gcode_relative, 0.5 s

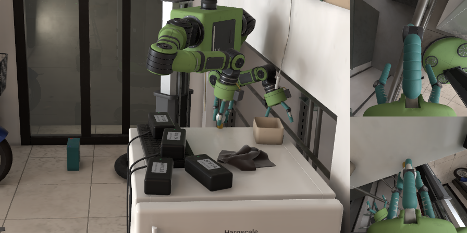R 276 -216 888, -18 0 -98, -49 -87 9, 31. L 317 213 776, 48 0 -88, 0 -100 0, 102. Camera 1345 -1821 1513, -59 75 -31, 78 63 3

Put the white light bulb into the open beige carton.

T1 G91 G1 X48.8 Y9.7 Z65.8 A-0.6 B-1.3 C-2.9 S25.4
